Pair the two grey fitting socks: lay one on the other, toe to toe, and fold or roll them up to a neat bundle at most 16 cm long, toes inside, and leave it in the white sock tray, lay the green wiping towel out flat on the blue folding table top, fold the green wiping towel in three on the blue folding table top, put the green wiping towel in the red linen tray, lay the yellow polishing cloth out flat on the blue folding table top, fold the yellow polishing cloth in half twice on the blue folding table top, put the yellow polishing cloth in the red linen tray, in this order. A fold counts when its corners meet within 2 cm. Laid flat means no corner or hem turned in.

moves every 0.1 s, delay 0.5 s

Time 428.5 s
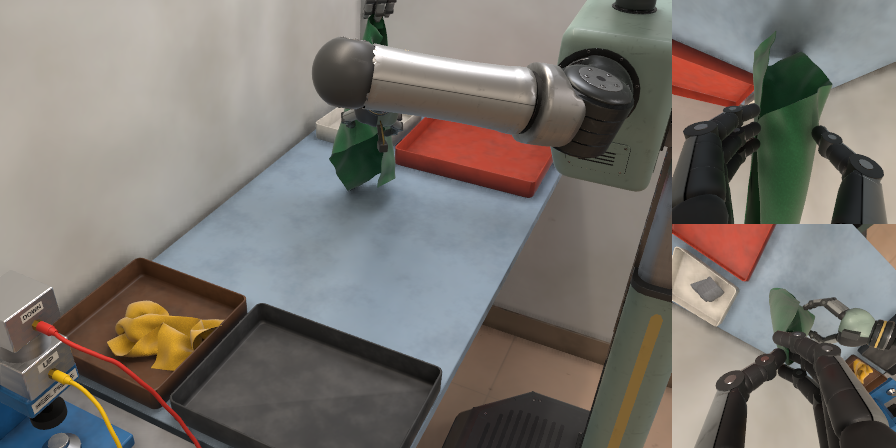C535 R519620616499600502516502401000t500494643i523497644m500510648r477498644e598546617 L517675595495568574400500493055t500540645i523466647m500467647r477466647e502597475

Lt500495500i500505500m500505500r500505500
Lt500495500i500505500m500505500r500505500
Lt500494500i500505500m500505500r500505500
Lt500494500i500505500m500505500r500505500
Lt500494500i500505500m500505500r500505500
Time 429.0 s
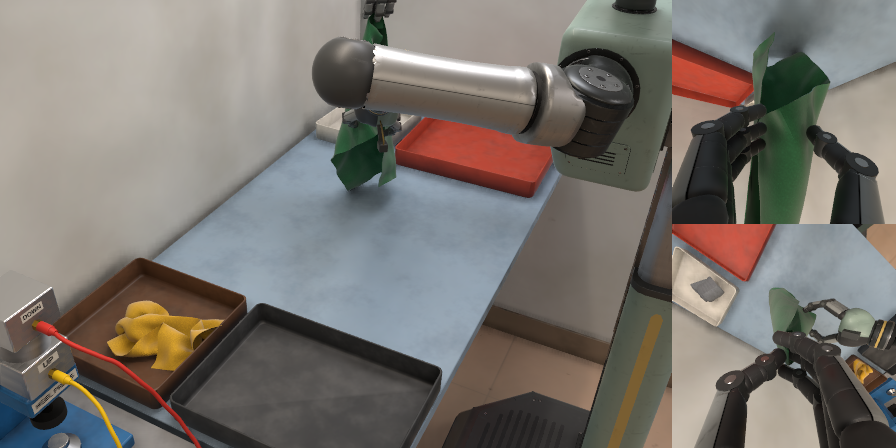C535 R519620616499600502516502401000t500494643i523497644m500510648r477498644e598546617 L517675595495568574400500493043t500534645i523473647m500474647r477473647e502597475

Lt500494500i500505500m500505500r500505500
Lt500494500i500505500m500505500r500505500
Lt500494500i500505500m500505500r500505500
Lt500494500i500505500m500505500r500505500
Lt500494500i500505500m500505500r500505500
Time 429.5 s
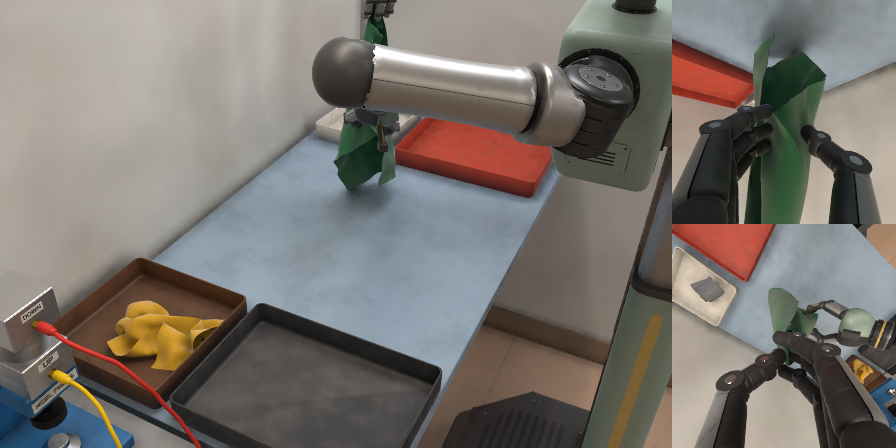C535 R519620616499600502516502401000t500494643i523497644m500510648r477498644e598546617 L517675595495568574400500493029t500527645i523480647m500481647r477480647e502597475

Lt500494500i500505500m500506500r500505500
Lt500494500i500505500m500506500r500505500
Lt500494500i500505500m500506500r500505500
Lt500494500i500505500m500506500r500505500
Lt500494500i500505500m500506500r500505500
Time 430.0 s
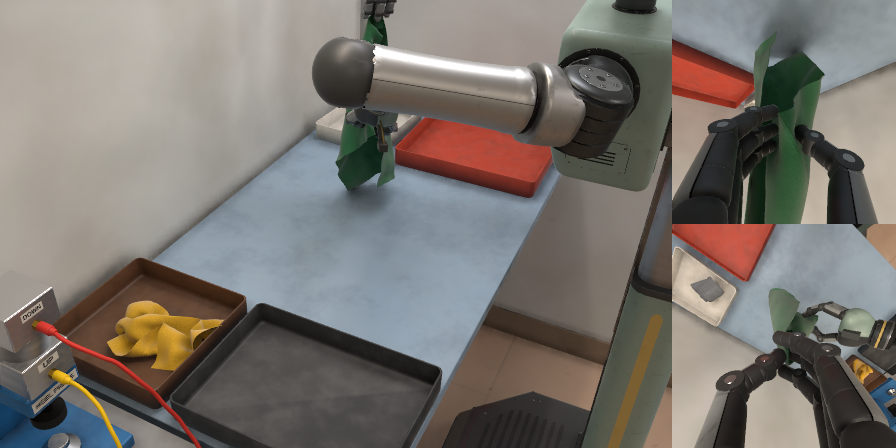C535 R519620616499600502516502401000t500494643i523497644m500510648r477498644e598546617 L517675595495568574400500493014t500519645i523487647m500488647r477487647e502597475

Lt500494500i500505500m500506500r500505500
Lt500493499i500506500m500506499r500506500
Lt500495498i500501499m500505498r500501499
Lt500490496i500503498m500508496r500503498
Lt500486494i500505498m500511496r500505498
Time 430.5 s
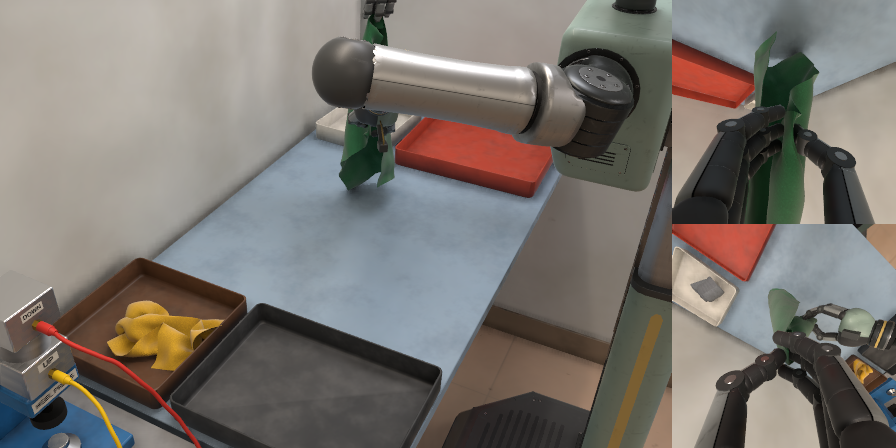C535 R519620616499600502516502401000t500494643i523497644m500510648r477498644e598546617 L517675595495568574400500493001t500513646i523493647m500494648r477493647e502597475

Lt500484493i500506498m500512495r500506498
Lt500485493
hold
hold
hold
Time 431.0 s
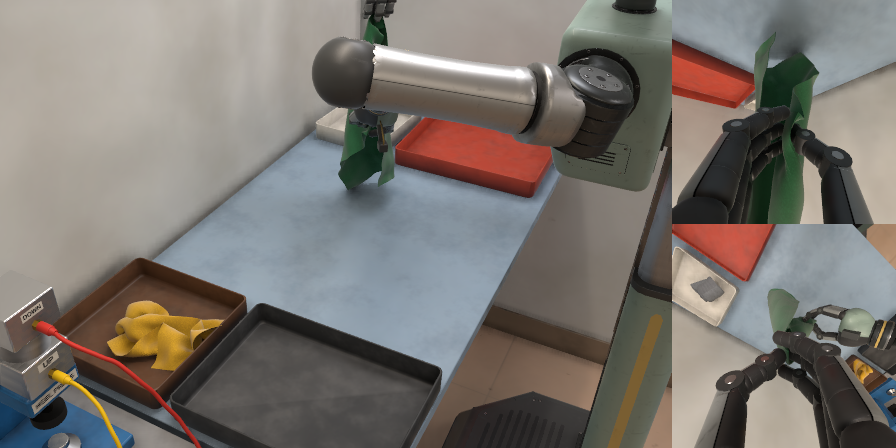C535 R519620616499600502516502401000t500494643i523497644m500510648r477498644e598546617 L517675595495568574400500493000t500511646i523498646m500493649r477498646e502597475

hold
hold
hold
hold
hold
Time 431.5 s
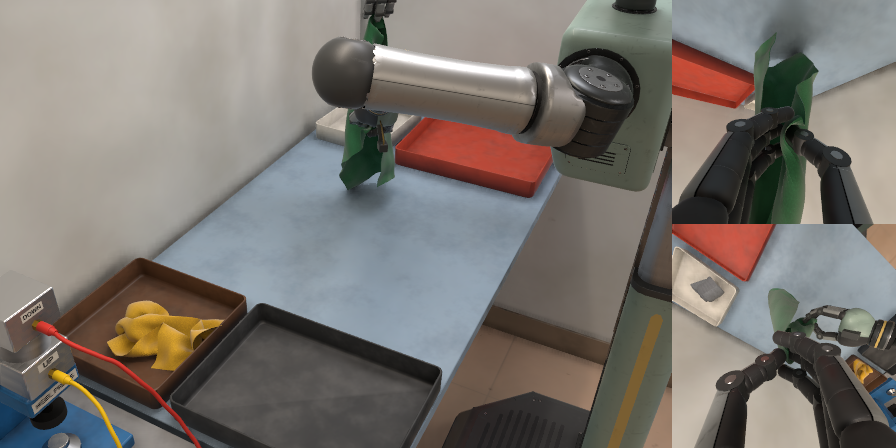C535 R519620616499600502516502401000t500494643i523497644m500510648r477498644e598546617 L517675595495568574400500493000t500510646i523502645m500492649r477502645e502597475

hold
hold
hold
hold
hold
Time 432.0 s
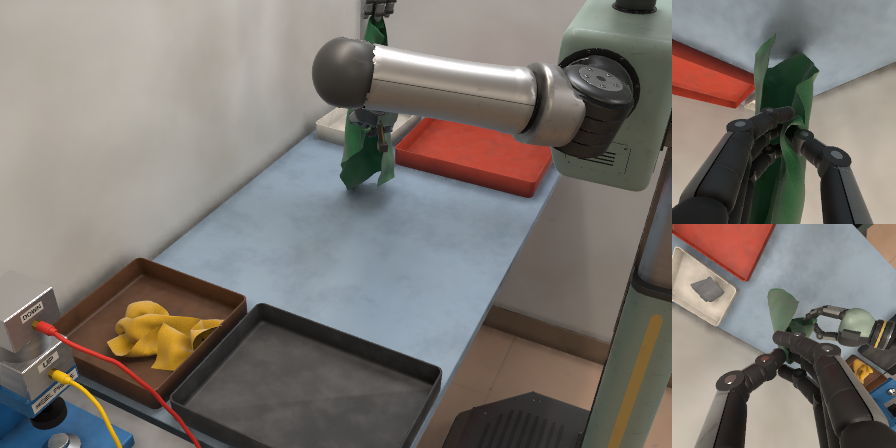C535 R519620616499600502516502401000t500494643i523497644m500510648r477498644e598546617 L517675595495568574400500493000t500510646i523502645m500492649r477502645e502597475

hold
hold
hold
hold
hold
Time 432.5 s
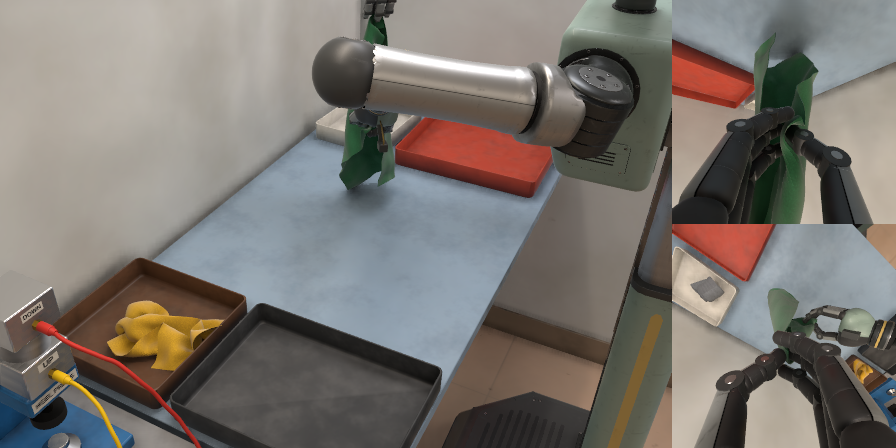C535 R519620616499600502516502401000t500494643i523497644m500510648r477498644e598546617 L517675595495568574400500493000t500510646i523502645m500492649r477502645e502597475

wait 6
R504498498500498500500 L502496496498501500500
R508496496500496500500 L504492491496502501500
R512494494500494500500 L505488486495503501500
R514493493500493500500 L506486482493504501500r500501499e506480493
R515495493500492500500 L506484480492505502500
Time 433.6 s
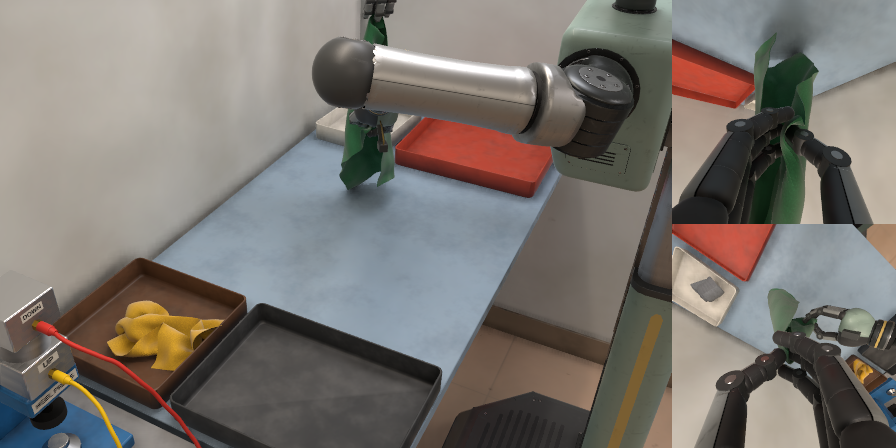C535 R519620616499600502516502401000t500494643i523497644m500510648r477498644e598546617 L517675595495568574400500493000t500510646i523502645m500492649r477502645e502597475

R515496493500492500500 L506484480492505502500
R515496492499492499500 L506485481492505501500
R515496492499491499500 L506485481492505501500
R515497493500491500500 L506485481492505502500
R515498493500492500500 L505485481492505502500
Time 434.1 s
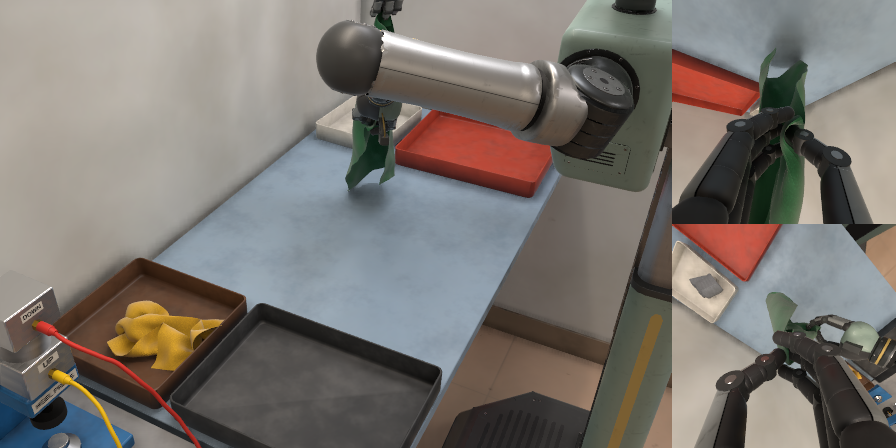C535 R524618613499600502527502404000t500494643i523497644m500510648r477498644e603544618 L519670587497575566400497500000t500510646i523502645m500492649r477502645e504588471

R515498493500492500500 L505486482492505501500e509481496
R515499492500491500500 L506487481492506501500
R515501492500491500500 L506486480491506502500
R515501492499491500500 L506486481491505502500
R515500491499491500500e510497501 L507485481492505502500
